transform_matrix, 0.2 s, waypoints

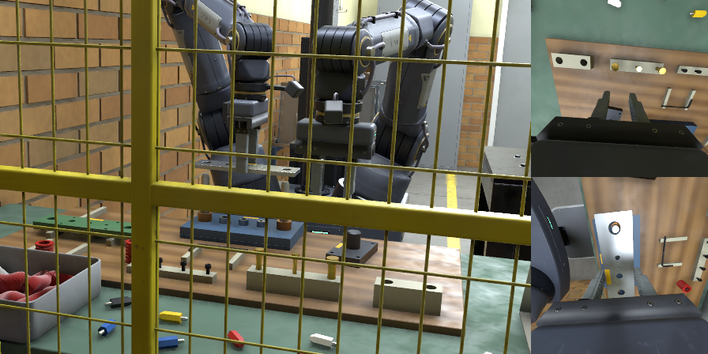R 390 -49 151, 0 0 -100, 100 0 0, 52. L 601 147 144, 0 -1 -100, 0 -100 1, 34. Base. Camera 1566 296 376, -95 -25 -20, -26 96 4
right matrix: -0.004 1.000 -0.001 0.390 1.000 0.004 -0.002 -0.049 -0.002 -0.001 -1.000 0.151; gripper: 0.052
left matrix: 1.000 0.001 -0.002 0.601 0.001 -1.000 -0.007 0.147 -0.002 0.007 -1.000 0.144; gripper: 0.034
base: 0.000 0.000 0.000

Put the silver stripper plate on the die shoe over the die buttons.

right matrix: -0.003 1.000 0.000 0.390 1.000 0.003 0.000 -0.049 0.000 0.000 -1.000 0.148; gripper: 0.042
left matrix: 1.000 0.002 0.003 0.635 0.002 -1.000 -0.004 0.165 0.003 0.004 -1.000 0.127
